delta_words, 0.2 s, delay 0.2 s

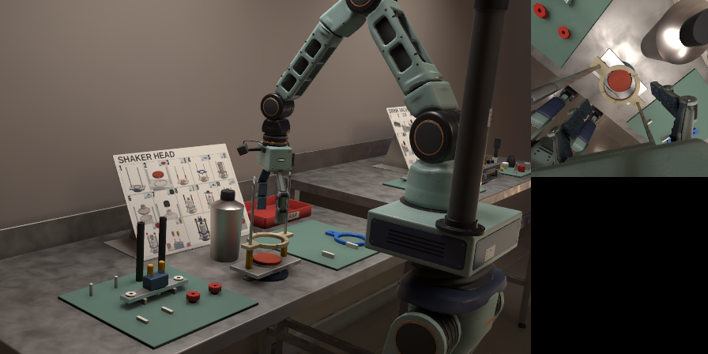R 43 463 1622, 0 100 0, -35 1 94, 124. Base. Camera 619, 1 22 98, 100 -7 0

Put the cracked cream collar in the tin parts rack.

R down 59 tipaway 0 B500500500
